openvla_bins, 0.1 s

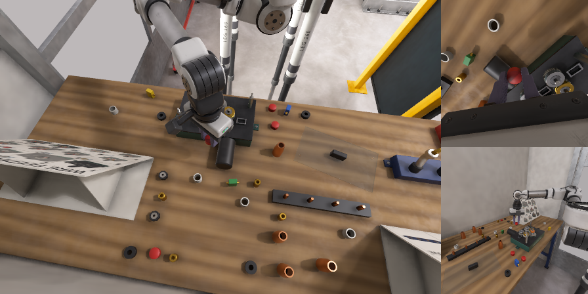R -31 -23 573, 0 46 89, -74 -60 31, 26. Base. Camera 609, 0 -44 -90

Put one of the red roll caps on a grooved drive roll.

125 110 133 128 129 131 36 128 128 128
